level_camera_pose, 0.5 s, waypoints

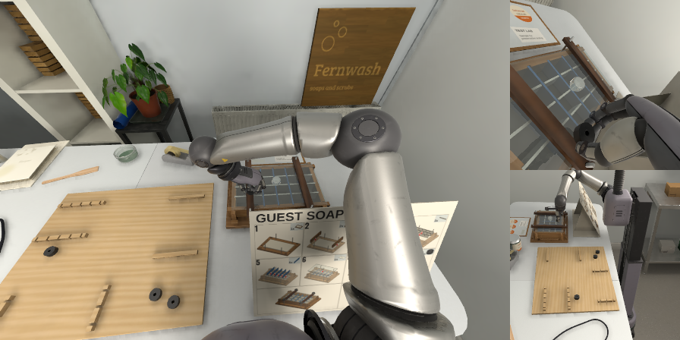R -13 430 297, 0 100 0, 100 0 9, 19, tips 12 23 105, 20 56 106, 5 54 105, -8 35 47. Base. Head -6 49. Camera 563, 0 75 66, 100 0 0
R497607324500600500600500509019t500500500i500500500m500500500r500500500 B500500500 E500500

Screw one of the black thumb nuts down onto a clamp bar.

R496607319500600500600500509004t502515496i498490497m500494498
